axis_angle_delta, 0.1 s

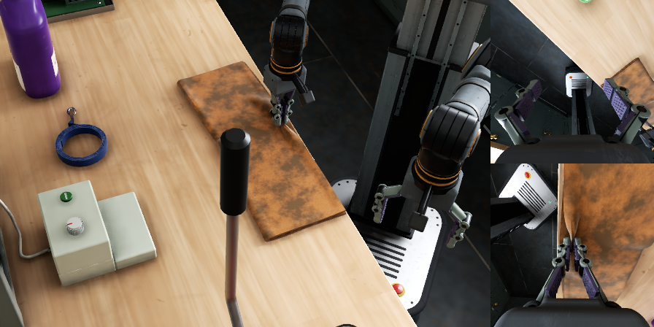R 281 -258 30, 0 0 -100, 77 -64 0, 5. L 599 83 204, 0 0 -100, 0 -100 0, 106. Camera 1313 58 1103, -61 -23 -75, -39 92 3

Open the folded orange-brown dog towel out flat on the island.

right position: 0.3 -0.2 1.8; gripper: 0.4
left position: 0.0 0.0 0.0
